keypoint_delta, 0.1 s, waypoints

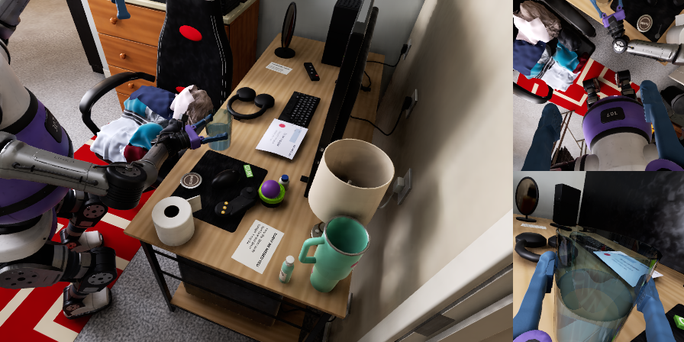R -100 719 880, 84 -4 55, 55 4 -84, 100. L -341 310 859, 0 100 0, 42 0 -91, 100. Camera 803, 5 73 68, 100 -6 0

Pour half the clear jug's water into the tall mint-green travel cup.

R500500500499501501500501501
